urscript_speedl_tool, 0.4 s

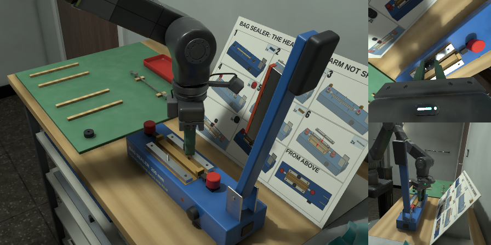R 15 492 656, 0 100 0, 4 0 -100, 23. Base. Camera 571, 0 55 83, 100 -1 0

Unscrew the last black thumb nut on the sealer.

speedl(in_tool([0.000, 0.000, 0.005, 0.00, 0.00, 0.00]), a=5)
rq_move(176)
set_base([0.000, 0.000, 0.000])
